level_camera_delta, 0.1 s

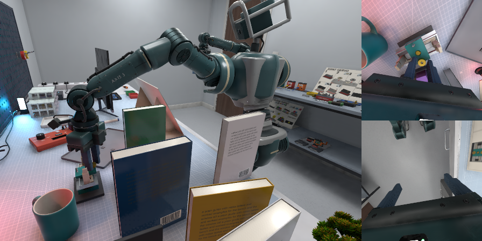R 146 143 1246, 0 100 0, -87 0 -50, 110. L -257 344 463, 0 100 0, 16 0 99, 26. Base. Camera 432, 2 38 93, 100 -5 0

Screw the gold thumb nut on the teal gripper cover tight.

R500500500 L500500500500500500474 B500500500
